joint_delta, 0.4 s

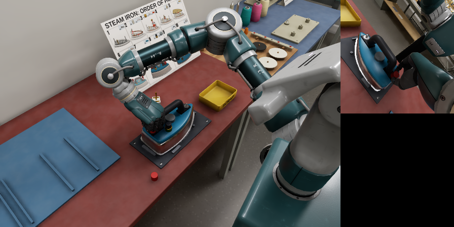R joints 115 26 -114 90 -43 106 43, 444 -89 103, 0 0 -100, -97 -25 0, 6, tips 15 32 124, 16 62 125, 7 45 63, -10 42 56, -22 42 51. Torso joints 555. Base. Camera 113 308 707, 38 -57 -72, -83 -56 0

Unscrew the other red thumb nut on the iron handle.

R505487500509474520439494t501510497i501491497m500500500r500500501l500500500 B500500500
